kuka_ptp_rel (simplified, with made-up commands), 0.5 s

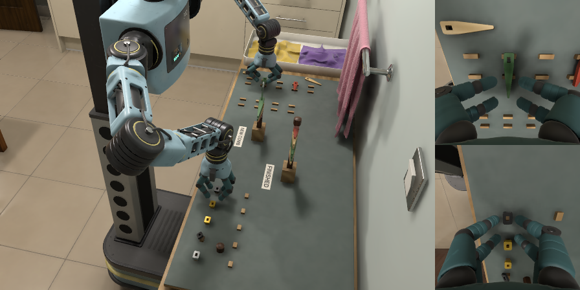R joints 84 67 -122 134 60 -66 70, 298 -228 36, 0 0 -100, 100 5 0, 24, tips 19 -20 131, 19 20 131, -19 20 131, -19 -19 131. L joints 62 92 -96 123 -109 61 38, 316 382 39, 0 0 -100, 100 5 0, 27, tips 19 22 109, 19 -21 109, -19 -22 109, -19 22 109. Torso joints 716. Base. Camera 527 -1064 976, -20 73 -66, 96 27 2

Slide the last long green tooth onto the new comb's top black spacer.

R: PTP_REL {A1 -0.73, A2 -0.56, A3 -0.09, A4 -0.68, A5 -0.60, A6 0.54, A7 0.29}
R: GRIP(24.6)
